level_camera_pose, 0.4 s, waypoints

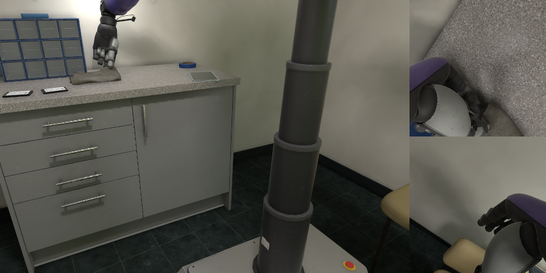R 845 -97 1243, 0 100 0, 89 0 46, 168, tips 26 -18 216, 37 182 218, 7 183 219, -22 184 213, -49 181 180. L -533 277 1658, 9 68 -73, 34 -71 -61, 0, tips 27 -64 218, 28 -99 220, 11 -76 130, -17 -70 116, -37 -68 104. Camera 1231, 0 39 92, 100 0 0
R711476561500600500589500546168t500500500i500500500m500500500r500500500l500500500 L367569665509568427534429439000t500500500i500500500m500500500r500500500l500500500

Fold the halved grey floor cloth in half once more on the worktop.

L366570665508568427535430438000t500492500i501509500r500499500l501500500
